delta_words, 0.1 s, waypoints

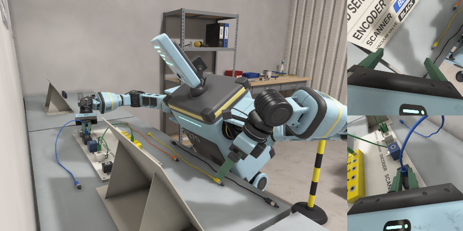R -454 430 1205, 24 53 -81, -96 0 -29, 16. L 160 319 625, -39 88 26, 55 -1 84, 110. Base. Camera 1354, 0 27 96, 100 -1 0

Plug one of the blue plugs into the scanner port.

R up 1 tipaway 0 close 16 L away 1 B500500500
